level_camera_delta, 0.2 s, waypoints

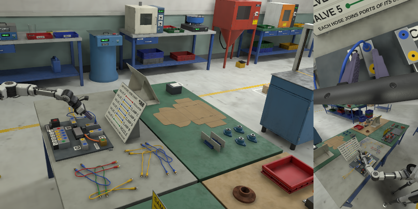R -415 900 1660, 58 78 22, 35 1 -94, 25. Base. Camera 1003, 2 43 90, 100 -5 0

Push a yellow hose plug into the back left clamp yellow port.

R484462494499500500500 B500501500
